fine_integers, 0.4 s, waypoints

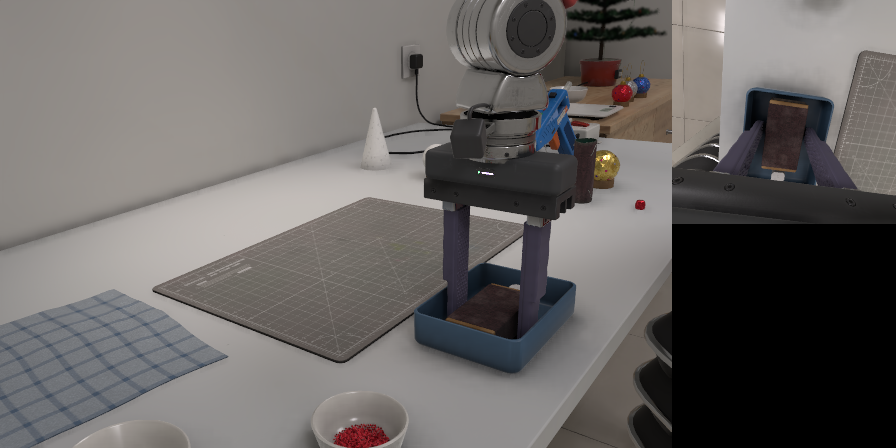R 572 128 19, 1 0 -100, 71 -71 1, 63. Camera 770 669 314, -9 -94 -32, -99 11 -5
57199,12760,1906,28995,12026,140,6328

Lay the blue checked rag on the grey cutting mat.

57819,12669,5995,29128,11783,314,6328
